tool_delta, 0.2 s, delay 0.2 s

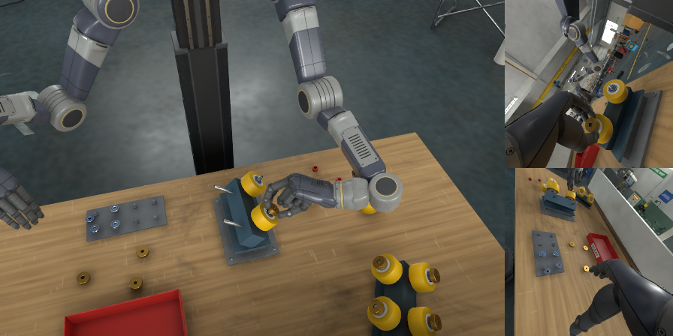R -515 716 506, 0 100 0, 86 0 -51, 96, tips 15 -12 123, 21 106 124, 4 106 125, -13 107 122, -28 104 102. L 53 743 516, -69 70 -18, 70 59 -41, 24, tips 16 -27 124, 24 -65 126, 6 -67 125, -10 -43 56, -22 -42 51. Base. Camera 870, 0 76 65, 100 0 0

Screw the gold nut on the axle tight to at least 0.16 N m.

R499500500 L500500501500501500513t499506500i500491500m500494500r500503505l500502504 B500500500
